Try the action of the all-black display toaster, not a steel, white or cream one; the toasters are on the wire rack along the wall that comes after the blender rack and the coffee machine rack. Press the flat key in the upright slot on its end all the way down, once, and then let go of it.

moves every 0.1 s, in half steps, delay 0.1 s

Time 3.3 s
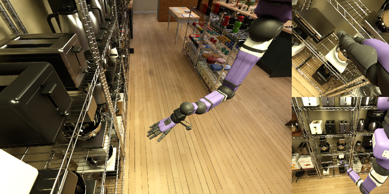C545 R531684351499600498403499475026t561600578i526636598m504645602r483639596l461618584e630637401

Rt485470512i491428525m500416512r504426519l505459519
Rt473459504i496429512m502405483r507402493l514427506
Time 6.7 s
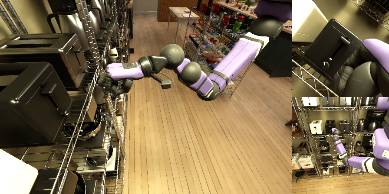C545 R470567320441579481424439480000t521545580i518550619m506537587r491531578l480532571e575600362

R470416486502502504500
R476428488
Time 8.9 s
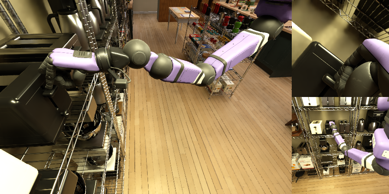C545 R442553310428567481436425483000t521545580i518550619m506537587r491531578l480532571e561577360

R500542500
R500544500
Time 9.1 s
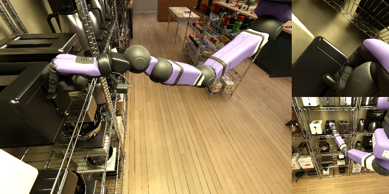C545 R442558310428566481436425483000t521545580i518551620m506537587r491531578l480532571e562580361

R500542500
R499540502i500498499
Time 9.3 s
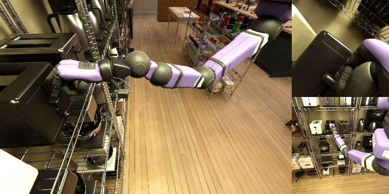C545 R442561310428566481436425483000t521545580i518551620m506537587r491531578l480532571e563581361

R499534502
R498528499
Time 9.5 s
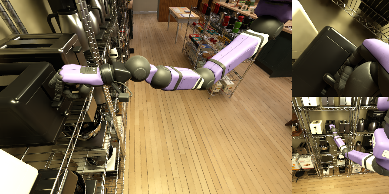C545 R442564311428566481436425483000t521545580i517551620m506537587r491531578l480532571e563583361

R500524500i499500500
R500520500i500501500
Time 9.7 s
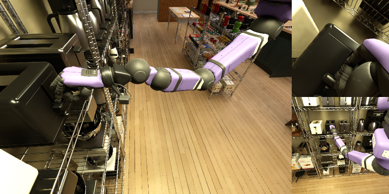C545 R442565310427566481436425483000t521545580i517551620m506537587r491531578l480532571e564584362

hold
Ri500498499
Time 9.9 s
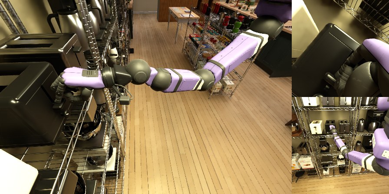C545 R442565310427566481436425483000t521545580i517553620m506537587r491531578l480532571e564585362

Ri501495499
Ri501494498
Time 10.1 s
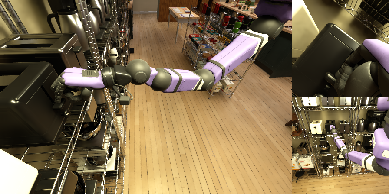C545 R442565310427566481436425483000t521545580i517554620m506537587r491531578l480532571e564585362

R497514500i501494498
R497502500i501494498
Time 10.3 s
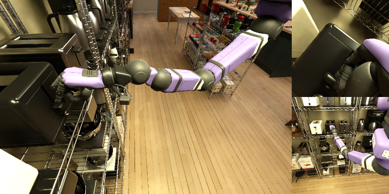C545 R442565310427566481436425483000t521545580i517552620m506537587r491531578l480532571e564585362

R497486500i501493498
R499466502i501493498
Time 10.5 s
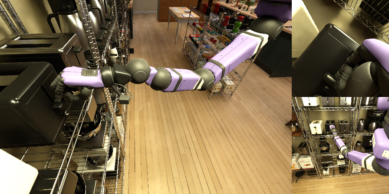C545 R442564310428566481436425483000t521545580i517551620m506537587r491531578l480532571e564584362

R500456500i501493497
R500446500
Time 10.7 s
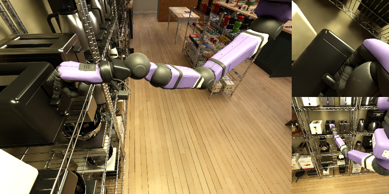C545 R442559311428566481436425483000t521545580i518550619m506537587r491531578l480532571e563582361

R504440501
R522442505501500498500i501496498
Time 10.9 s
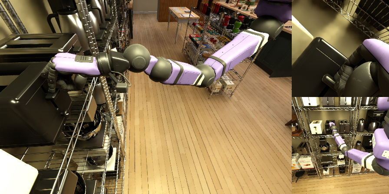C545 R442553311428567481436425483000t521545580i518548618m506537587r491531578l480532571e562578360

R544450510501500496500i500498499
R560468515501500496500i499502501
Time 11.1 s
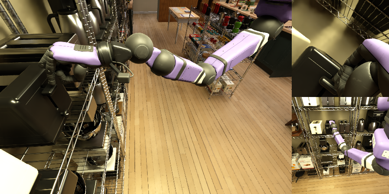C545 R446546312429568481435426482000t521545580i519545617m506537587r491531578l480532571e562577359

R569482517501500496500i499504502
R571496517501500496500i499504502
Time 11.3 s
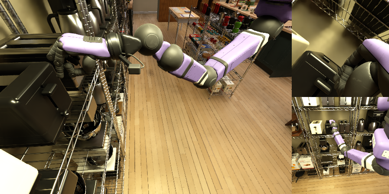C545 R454544314430569481434427482000t521545580i518547618m506537587r491531578l480532571e564580358

R569500517
R561504517503500497500
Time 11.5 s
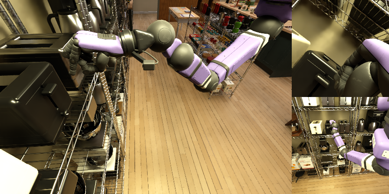C545 R459544315430569481433428482000t521545580i518549619m506537587r491531578l480532571e566583357

R554504513
R544502510
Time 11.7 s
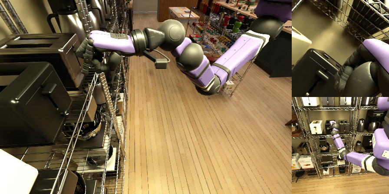C545 R466544317431570482433428481000t521545580i518550619m506537587r491531578l480532571e568586356

R536506509500500497500
R521502507
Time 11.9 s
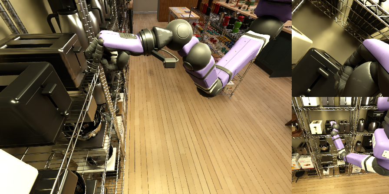C545 R471545318431570481432429481000t521545580i518550619m506537587r491531578l480532571e571589355

hold
hold
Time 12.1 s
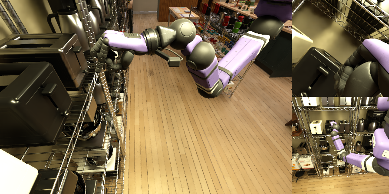C545 R472545319431570481432429481000t521545580i518550619m506537587r491531578l480532571e571589355

hold
hold
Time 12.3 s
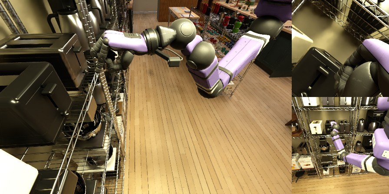C545 R472545318432571481432429481000t521545580i518550619m506537587r491531578l480532571e571589355

hold
hold
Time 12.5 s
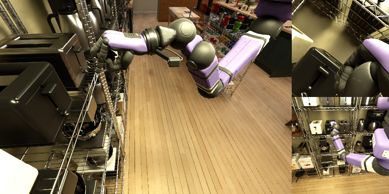C545 R472545318432571481432429481000t521545580i518550619m506537587r491531578l480532571e571589355

hold
hold
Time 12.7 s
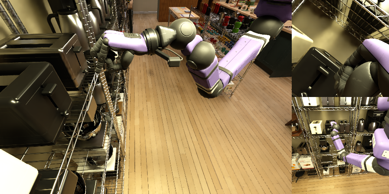C545 R472545318432571481432429481000t521545580i518550619m506537587r491531578l480532571e571589355

hold
hold
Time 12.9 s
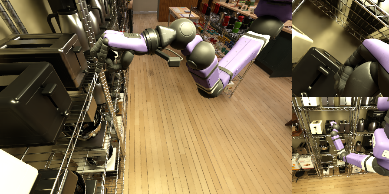C545 R472545318432571481432429481000t521545580i518550619m506537587r491531578l480532571e571589355

hold
hold
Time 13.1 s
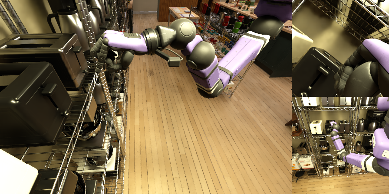C545 R472545318432571481432429481000t521545580i518550619m506537587r491531578l480532571e571589355

hold
hold
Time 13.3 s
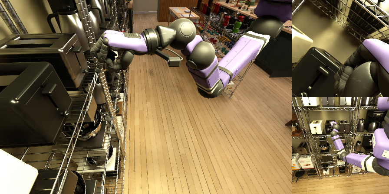C545 R472545318432571481432429481000t521545580i518550619m506537587r491531578l480532571e571589355

hold
hold
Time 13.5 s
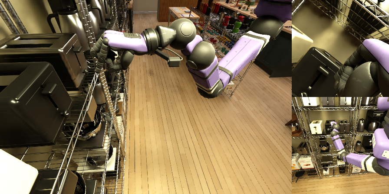C545 R472545318432571481432429481000t521545580i518550619m506537587r491531578l480532571e571589355

done
